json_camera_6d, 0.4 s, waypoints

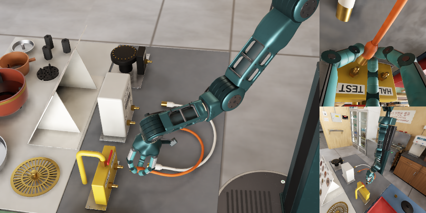R -70 209 1525, -27 79 54, -19 51 -84, 16, tips 0 -25 156, 10 6 153, -10 6 154. Base. Camera 2070, -3 -72 -69
{"arm": {"position": [-0.070, 0.209, 1.525], "rotation": [0.944, 0.329, -0.010, -0.187, 0.512, -0.838], "gripper": 0.016, "thumb": [0.000, -0.025, 0.156], "index": [0.010, 0.006, 0.153], "middle": [-0.010, 0.006, 0.154]}, "base": [0.000, 0.000, 0.000]}

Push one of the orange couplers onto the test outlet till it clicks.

{"arm": {"position": [-0.076, 0.207, 1.525], "rotation": [0.950, 0.311, -0.016, -0.183, 0.514, -0.838], "gripper": 0.002, "thumb": [0.000, 0.002, 0.145], "index": [-0.007, -0.003, 0.143], "middle": [0.005, -0.003, 0.144]}, "base": [0.000, 0.000, 0.000]}
